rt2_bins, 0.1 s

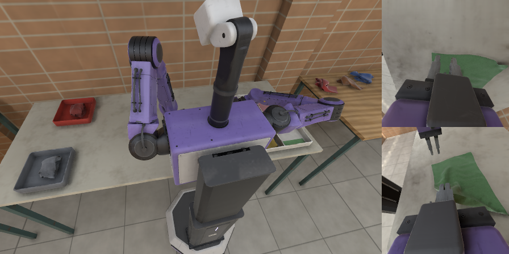R 355 -170 945, 3 88 -47, 100 -3 0, 2. L 322 120 870, -6 -5 -100, 100 5 -6, 26. Base. Camera -306 190 1667, 63 -17 -76, -23 -97 3

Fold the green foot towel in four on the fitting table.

0 128 128 128 128 128 128 255 127 128 128 128 127 128 184 128 128 128
